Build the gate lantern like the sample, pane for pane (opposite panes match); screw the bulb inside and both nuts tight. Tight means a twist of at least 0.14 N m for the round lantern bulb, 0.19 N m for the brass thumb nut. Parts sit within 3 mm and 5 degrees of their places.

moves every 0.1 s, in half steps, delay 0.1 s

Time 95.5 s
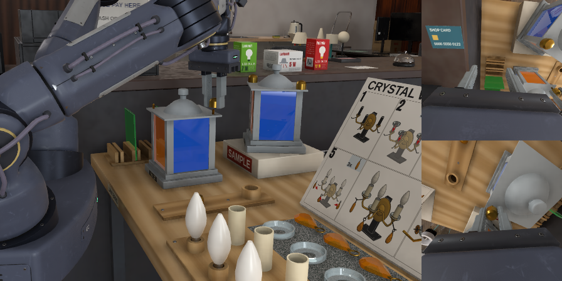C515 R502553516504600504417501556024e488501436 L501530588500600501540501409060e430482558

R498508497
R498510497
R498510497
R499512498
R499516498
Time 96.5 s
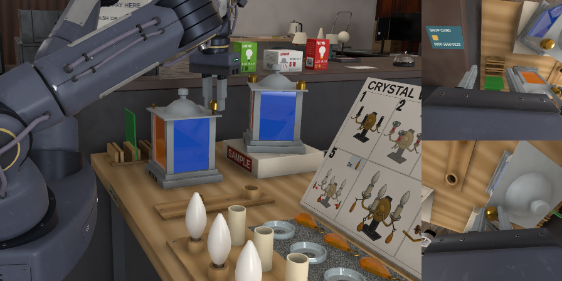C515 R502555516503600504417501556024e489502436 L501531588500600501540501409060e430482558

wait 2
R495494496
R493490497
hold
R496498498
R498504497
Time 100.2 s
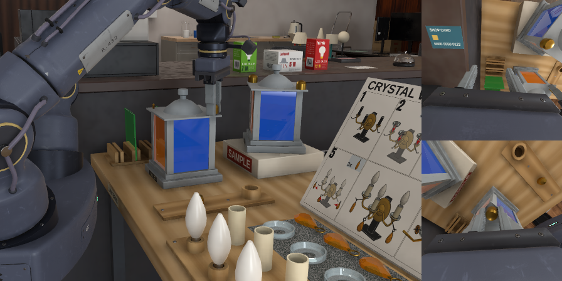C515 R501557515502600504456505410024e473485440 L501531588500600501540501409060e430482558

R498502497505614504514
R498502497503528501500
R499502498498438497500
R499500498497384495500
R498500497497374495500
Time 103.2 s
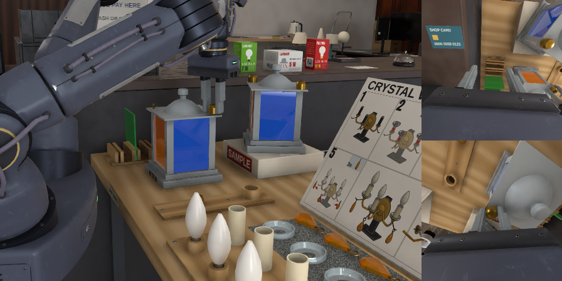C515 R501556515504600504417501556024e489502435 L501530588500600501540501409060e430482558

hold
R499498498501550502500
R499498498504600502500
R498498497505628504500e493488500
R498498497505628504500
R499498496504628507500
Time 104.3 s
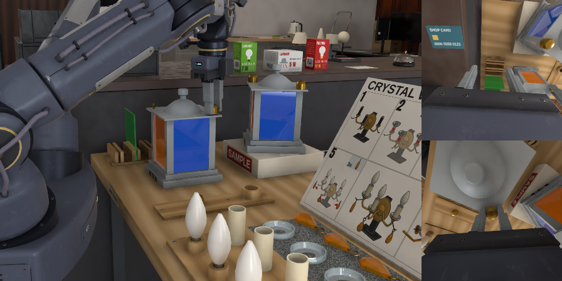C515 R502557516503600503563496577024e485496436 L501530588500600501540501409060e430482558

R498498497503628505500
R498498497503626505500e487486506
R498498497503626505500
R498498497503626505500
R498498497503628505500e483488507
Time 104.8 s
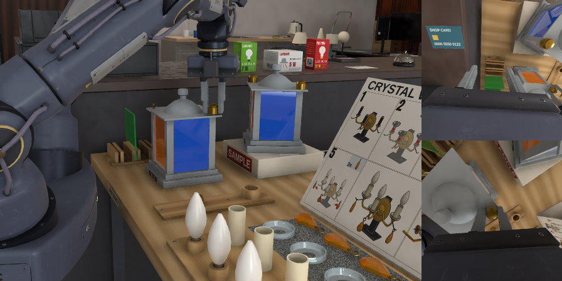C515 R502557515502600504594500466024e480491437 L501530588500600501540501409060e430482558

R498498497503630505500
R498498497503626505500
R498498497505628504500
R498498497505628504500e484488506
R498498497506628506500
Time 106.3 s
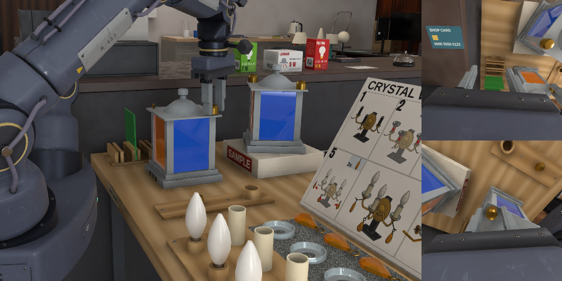C515 R501557514502600505453505412038e473485440 L501530588500600501540501409060e430482558

R497500499498372494500
R499498498497372495500e526520492
R499498498497372495500
R499498498497372495500
R498500497497372495500
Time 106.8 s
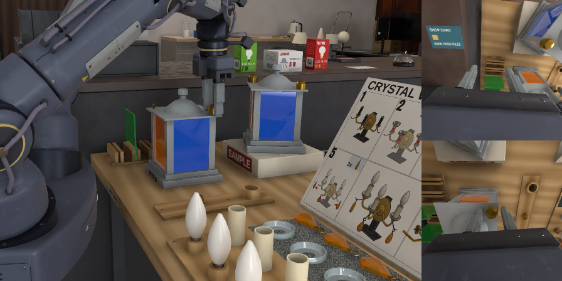C515 R502557515502600504559502419038e479489438 L501530588500600501540501409060e430482558

R498498497497374495500
R498498497497374495500e518522498
R499498498497374495500
R498500497497372495500
R497498499497374495500
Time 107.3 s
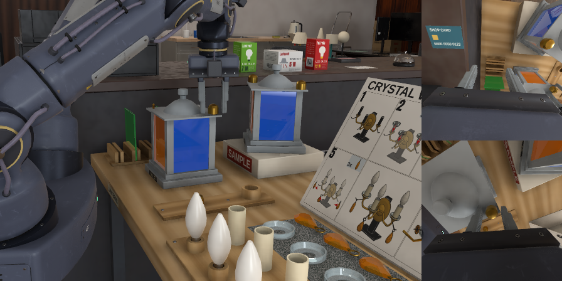C515 R502557515502600503598498518038e483494436 L501531588500600501540501409060e430482558

R498498497497372495500e516522499
R499500498497372495500
R499500498497372495500
R499498498498374494500
R498498497498374494500e515520497
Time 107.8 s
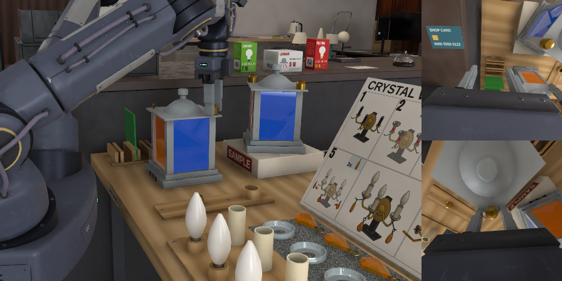C515 R502557516503600503526497596038e486498436 L501530588500600501540501409060e430482558

R498500497497374495480
R498500497497374495500
R499498498497380495500
R499498498498422497500
hold
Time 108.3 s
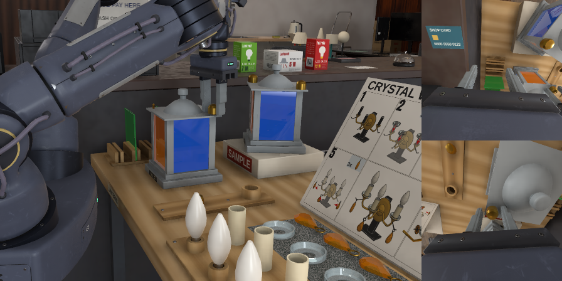C515 R501557515504600504426500567038e489502435 L501530588500600501540501409060e430482558

R498498497500494500500
hold
hold
hold
R499498496501552502500e499500503
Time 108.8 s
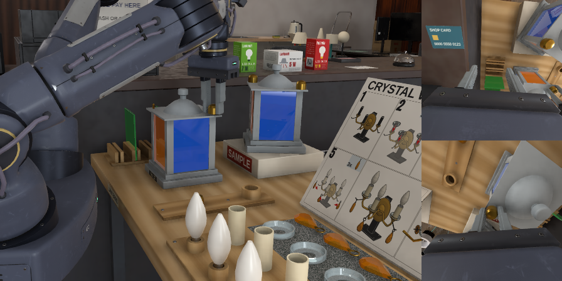C515 R501557516503600504417501555024e489502435 L501531588500600501540501409060e430482558

R499498496502600503500
R499498496503626505500
R499498496503628505500
R499498496505630504500e493488500
R499498496505630504500
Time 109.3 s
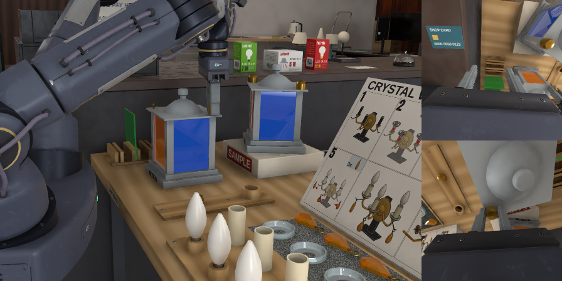C515 R501557516503600502490498599025e487499436 L501531588500600501540501409060e430482558

R499498496505628504500
R499498496505632504500
R499496496505632504500
R499496496505630504500e488486503
R499496496503628505500
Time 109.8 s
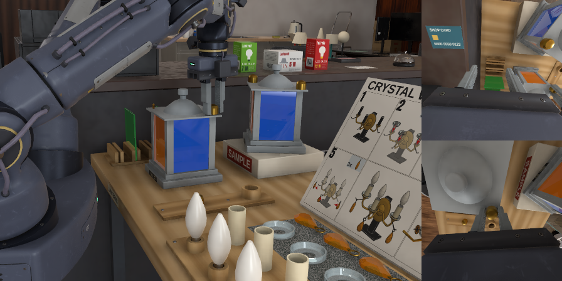C515 R502557515502600503590497542025e484494436 L501531588500600501540501409060e430482558

R498496497503630505500
R498496497503632505500
R499496496502628503500
R499496496503630505500e486486507
R499496496503628505500
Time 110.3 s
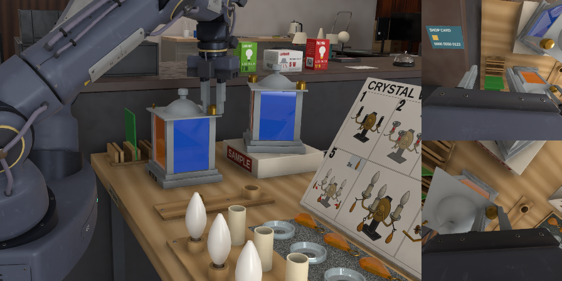C515 R502557515502600503584500446024e480491437 L501530588500600501540501409060e430482558

R499498496505630504500
R498498497505630504500
R498498497506628506500e484490508
R498498497506630506500
R499496496506628506500
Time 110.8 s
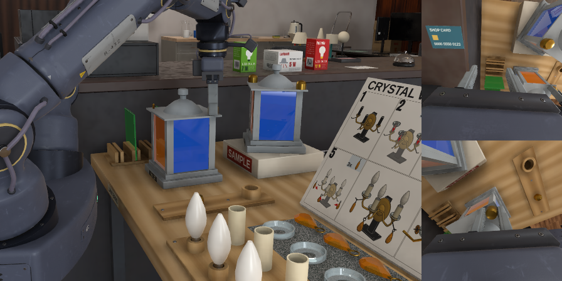C515 R501557515502600504488504401025e475487439 L501531588500600501540501409060e430482558

R499496496505630504500
R499496496505630504500
R499496496502614503515e485492510
R499496496501532502513
R499498496499438496500
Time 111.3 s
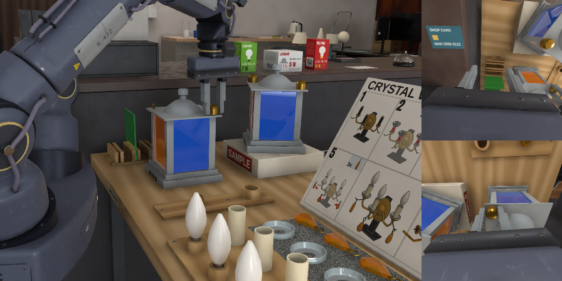C515 R501557515502600504411504455025e470484441 L501530588500600501540501409060e430482558

R499498496498386494500
R499496498497376495500
R497498499497374495500
R497500499497370495500e526520492
R498500497497372495500
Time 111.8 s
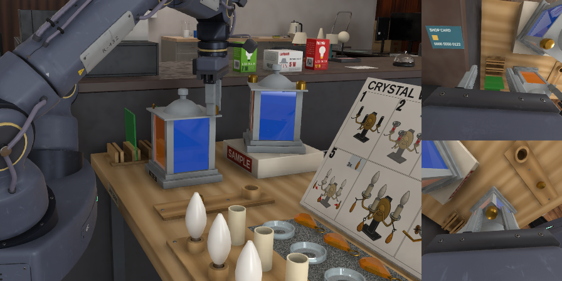C515 R501557515502600504496505400038e475487439 L501531588500600501540501409060e430482558

R501498497497372495500
R498498497497374495500
R496498498497374495500
R497500499497374495500e521522495
R499498498497372495500
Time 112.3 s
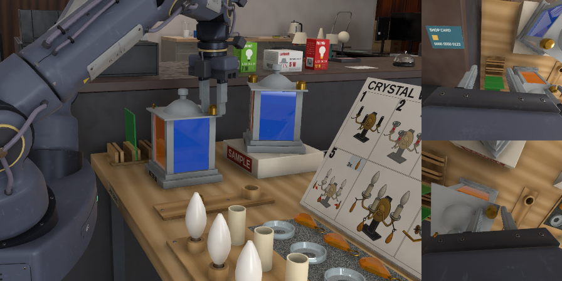C515 R502557515502600504582501443038e479490437 L501531588500600501540501409060e430482558

R501498497497372495500
R499498498497370495500
R498500497497372495500
R498498497497374495500e516522499
R498498497497374495500
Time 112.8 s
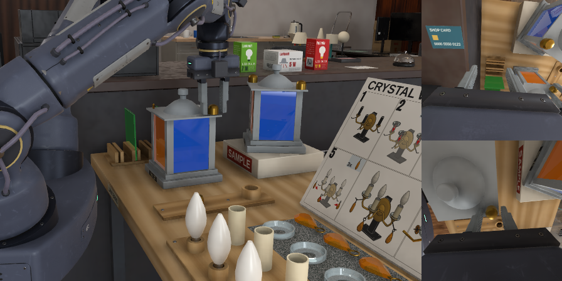C515 R502557515502600503586497550038e483494436 L501531588500600501540501409060e430482558

R497498499497376495500
R497498499498374494500
R499500498497372495500e514524500
R498500497497374495500
R499500498497374495481
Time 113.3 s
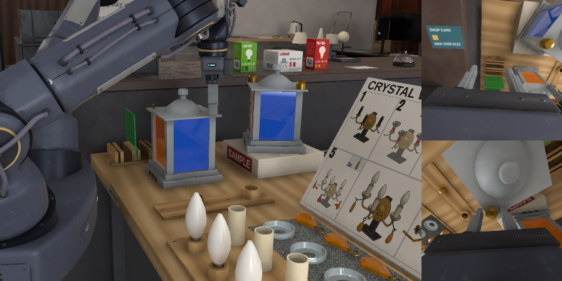C515 R502557516503600503492497600038e487499435 L501530588500600501540501409060e430482558

R498498497497376495500
R498498497497380495500e511520502
R499498498498422497500
R499498498499468498500
hold
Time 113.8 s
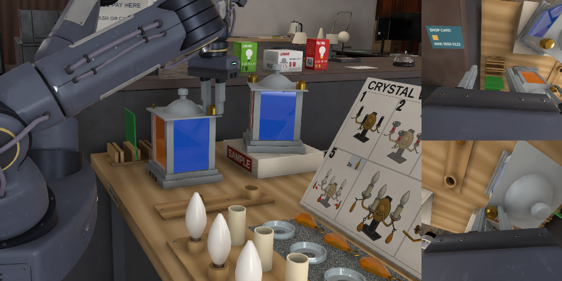C515 R501557515504600503417501556024e489503435 L501530588500600501540501409060e430482558

R499498498502500499494
hold
hold
R499498498501550502500
R499500498503600505500
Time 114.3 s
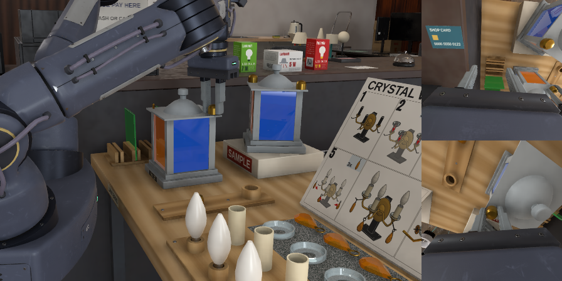C515 R501557515504600504418501558024e489503435 L501530588500600501540501409060e430482558

R499500498503624505500
R501500497505628504500e491488501
R501498497505628504500
R501498497506628506500
R501498497505626504500
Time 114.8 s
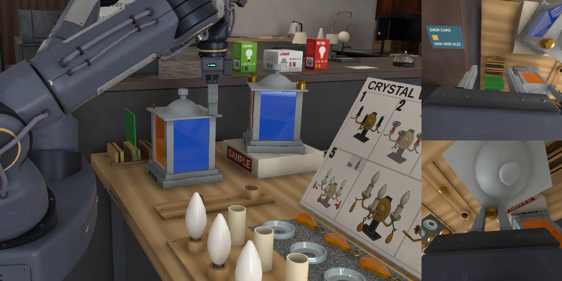C515 R502557516503600502513497599024e487499436 L501531588500600501540501409060e430483558

R501498497505628504500e491486501
R501498497505628504500
R501498497505628504500
R499498498505628504500
R499498498503628505500e486486504
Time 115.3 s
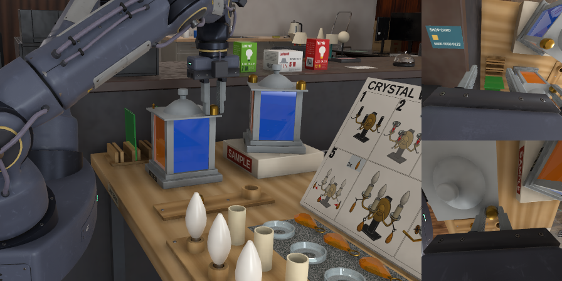C515 R502557515502600503595497532024e484495436 L501530588500600501540501409060e430482558

R499498498503630505500
R499498498502626503500
R499498498504628502500
R499498498505626504500e484488506
R499498498505628504500
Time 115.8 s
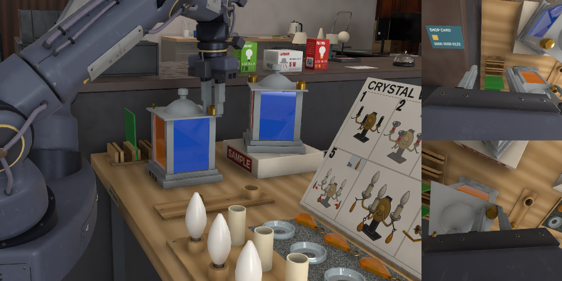C515 R502557515502600503569501428024e479490438 L501530588500600501540501409060e430482558

R499498498506626506500
R499498498506626506500
R498498497506626506500
R498498497503630505500e484490508
R498498497505630504500
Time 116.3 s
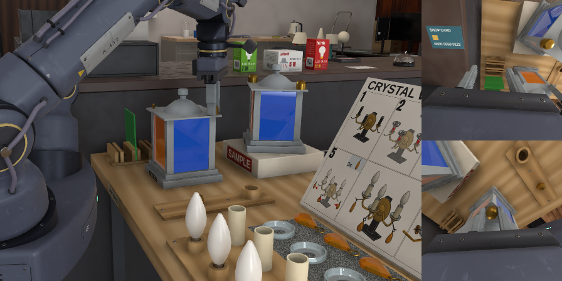C515 R501557515502600504465505406024e474486440 L501531588500600501540501409060e430482558

R498498497505626504500
R498498497505610504515
R498498497503528501514
R499498496498436497500
R499498496497384495500
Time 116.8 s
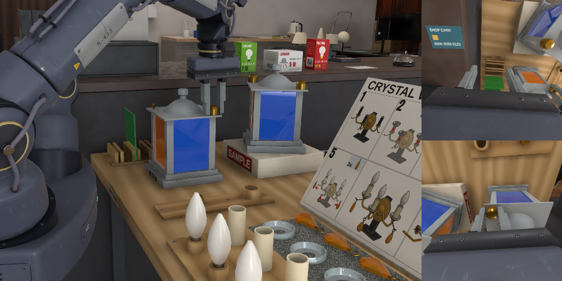C515 R501557515503600505419505442028e471484441 L501531588500600501540501409060e430482558

R499498498498370494500e527518489
R497500499498372494500
R499500498497374495500
R498500497496372493500
R498498497497374495500
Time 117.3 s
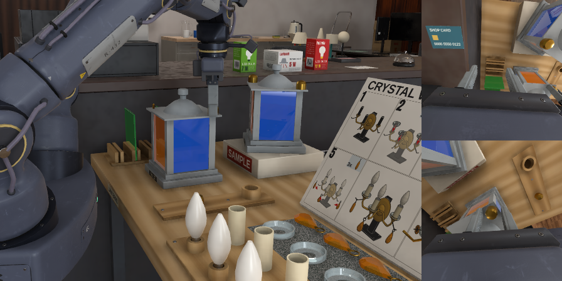C515 R502557515502600504508504400038e475487439 L501530588500600501540501409060e430482558

R496498498497376495500e523520494
R499498498497372495500
R499500498497374495500
R499498498497374495500
R498498497497372495500
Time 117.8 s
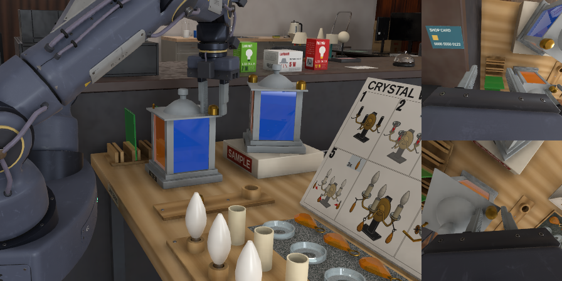C515 R502557515502600504593500464038e480491437 L501531588500600501540501409060e430482558

R499498498497374495500e519522497
R499500498497374495500
R499500498497376495500
R498500497497372495500
R498498497497372495500e513522498
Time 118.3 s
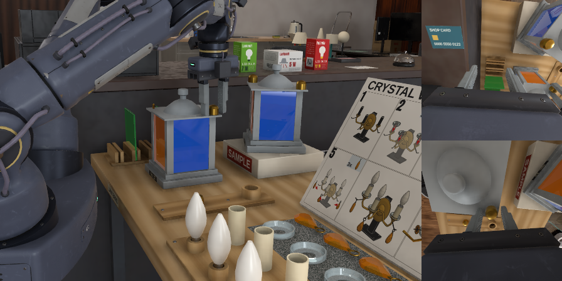C515 R502557515502600503573496568038e485496436 L501531588500600501540501409060e430482558

R498498497498374494500
R499498498498374494500
R497498499497374495500
R499500498497374495462e512522504
R498498497497372495500
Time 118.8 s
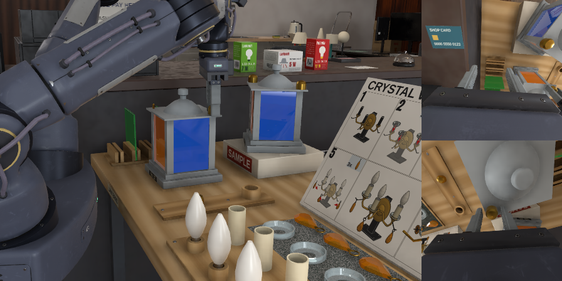C515 R501557516503600503461498592038e488501435 L501530588500600501540501409060e430482558

R498498497497380495500
R499498498498424497500
R499500498499470498500
hold
hold
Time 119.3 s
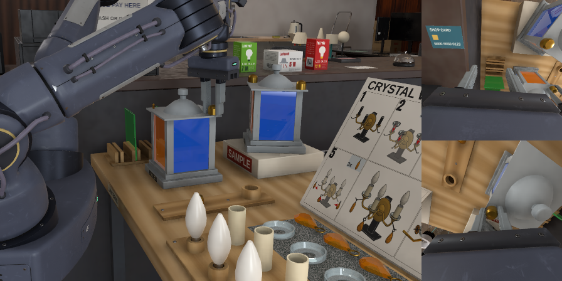C515 R501557516503600504417501556024e489503435 L501530588500600501540501409060e430482558

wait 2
R499498498503546501500e500500500
R498498497504594502500
R498498497503618505500
R498498497503620505500
R498498497505620504500e494490502
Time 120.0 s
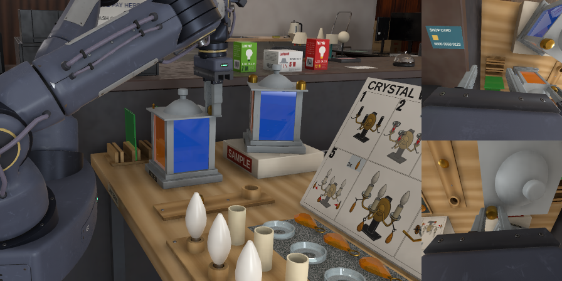C515 R501557516504600503466499594024e488501435 L501531588500600501540501409060e430482558

R499498498505618504500
R499498498506618506500
R499498498506620506500
R501498497507622503500
R501498497504622502500e490486499
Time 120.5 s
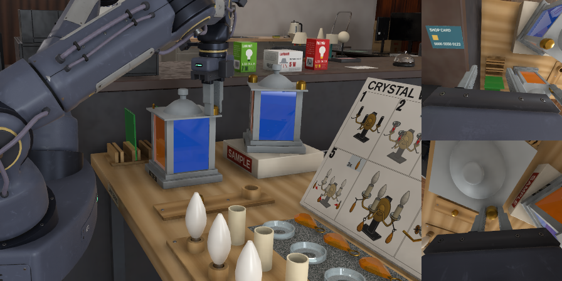C515 R502557516502600502563497577024e485497436 L501530588500600501540501409060e430482558

R501498497504622502500
R501498497504618502500
R501498497504620502500
R501498497505618504500
R499498498503620505500e487490506
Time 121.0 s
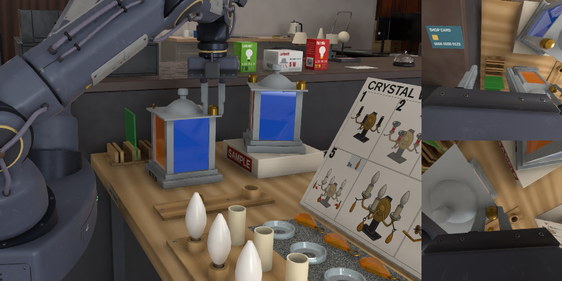C515 R502557515502600503596499471024e481492437 L501531588500600501540501409060e430482558

R499498498503618505500
R499500498503620505500
R499500498505620504500
R498500497505620504500
R498500497505616504500e488492503
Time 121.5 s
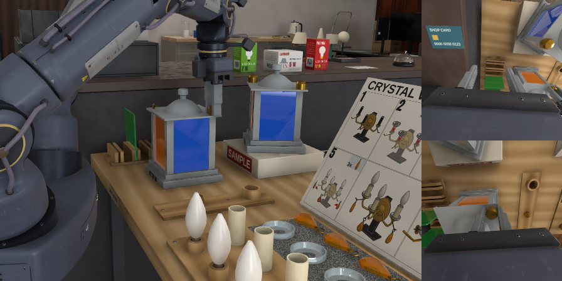C515 R502557515502600503533502406024e478489438 L501530588500600501540501409060e430482558

R498500497505598504500
R499500498505578504500
R498500497504568502500
R498500497504564502500
R498500497503548501500
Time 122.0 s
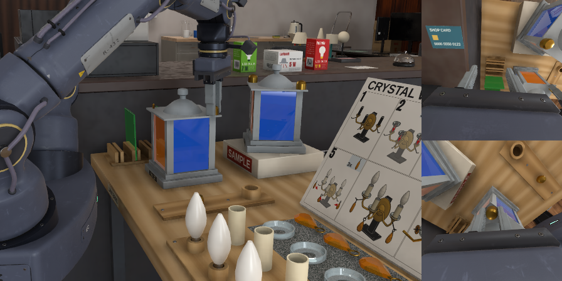C515 R501557515502600504458504409024e474487440 L501530588500600501540501409060e430482558

R498500497503532501500
R498500497503524501500
R499500498502520499500
R499500498502520499500
R499500498502522499500
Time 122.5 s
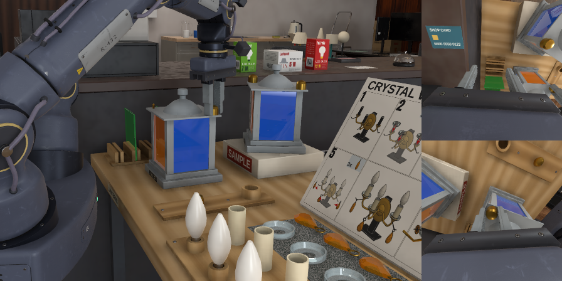C515 R501557515502600504435504424024e473486441 L501530588500600501540501409060e430482558

R499500498502522499500
R499500498502522499500
R499500498503520501500
R499500498503520501500
R499500498502522499500
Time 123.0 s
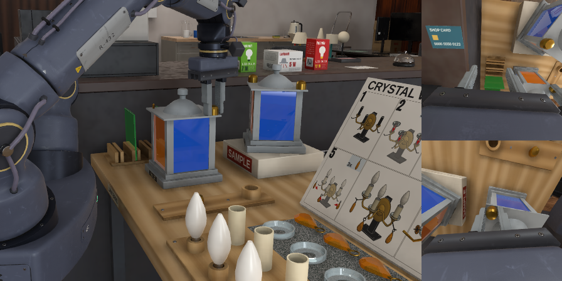C515 R501557515502600504421504439024e471485441 L501530588500600501540501409060e430482558

R499500498502522499500
R499500498502522499500
R499500498502522499500
R499500498502522499500
R499500498502522499500
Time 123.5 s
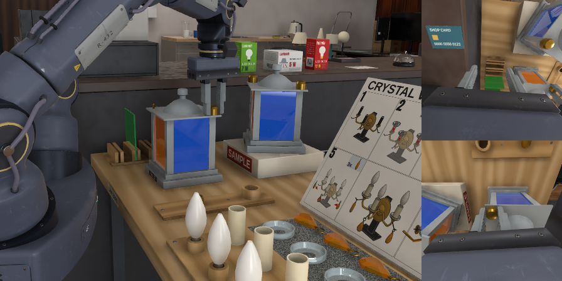C515 R501557515502600504411504454024e470485442 L501530588500600501540501409060e430482558

R499500498502522499500
R499500498503524501500
R499500498503540501500e499498498
R499500498503550501500
R499500498502538499500
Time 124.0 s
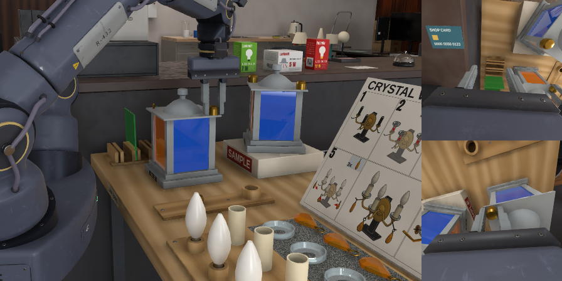C515 R501557515503600504402503479024e469484442 L501530588500600501540501409060e430482558

hold
R499498498500498500500
hold
hold
hold
